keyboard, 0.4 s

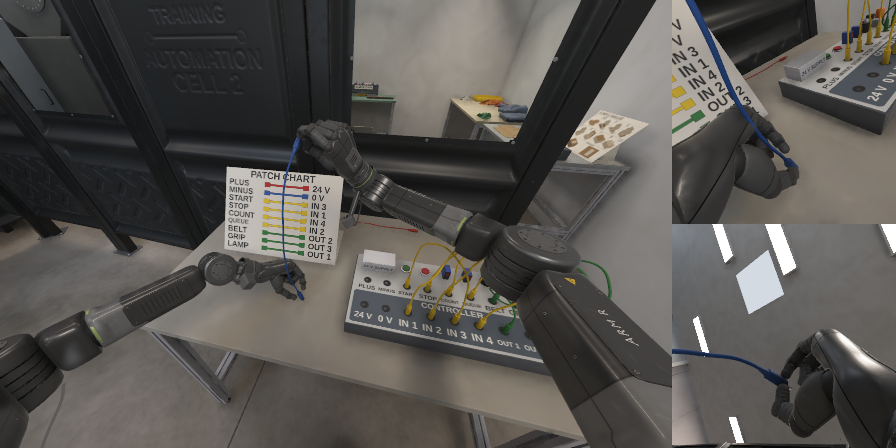R -76 131 466, -88 -32 36, 3 -78 -63, 2, tips 17 34 107, 18 56 109, 6 45 63, -10 43 56, -22 42 51. L -107 532 387, 43 89 -12, -62 20 -75, 10, tips 15 -29 124, 15 -64 126, 6 -44 74, -10 -40 66, -21 -39 60. Base. Head 0 34. Camera 1386, 0 61 79, 100 0 0

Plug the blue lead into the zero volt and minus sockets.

R> x2 L> a3 w2 k2 l3
